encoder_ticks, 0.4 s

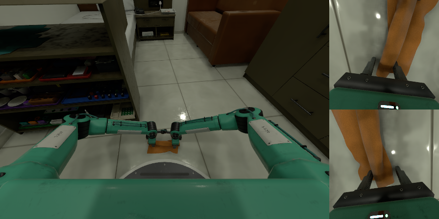R joints 63 21 -114 88 62 -59 -10, 476 -74 14, 0 0 -100, 100 0 0, 66. L joints 58 24 -106 88 58 -63 -14, 481 85 15, 0 0 -100, -100 1 0, 50. Torso joints 45. Base. Head 0 50. Camera 130 0 831, 64 0 -77, 0 -100 0
2765,2287,756,3045,2750,1380,1939,66,2712,2321,839,3047,2712,1337,1885,50,45,0,0,2048,2048,2617

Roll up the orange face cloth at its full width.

2773,2286,747,3049,2750,1384,1947,53,2713,2322,840,3048,2714,1336,1884,42,43,0,0,2048,2048,2617
